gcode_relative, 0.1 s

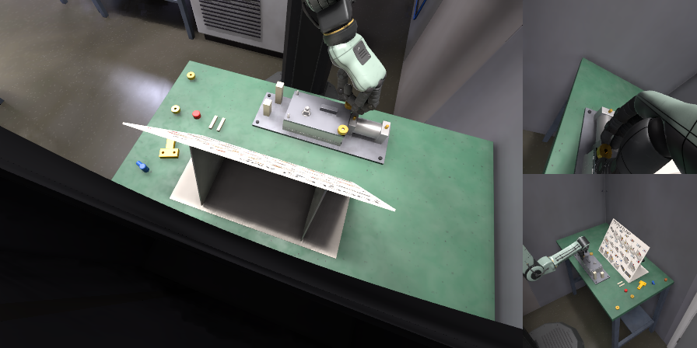R 507 204 906, 1 2 -100, 38 92 2, 24, tips 20 35 148, 31 78 150, 8 78 150, -13 49 80. Base. Camera 978 136 1405, -37 -14 -92, -33 94 -1

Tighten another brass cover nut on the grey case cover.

G91 G1 X0.3 Y0.0 Z-0.2 A0.0 B-0.2 C4.1 S24.1
